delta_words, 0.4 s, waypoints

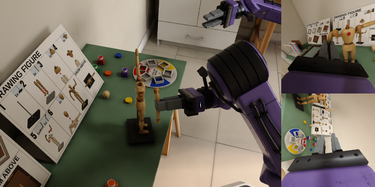R 256 538 933, -88 8 -47, -5 -100 -7, 23. L 59 593 547, -98 1 -21, -18 45 87, 11. Base. Camera 807, 0 71 71, 100 0 0

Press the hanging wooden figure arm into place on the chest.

R right 0 L left 38 down 3 away 2 tipleft 1 close 6 B500500500
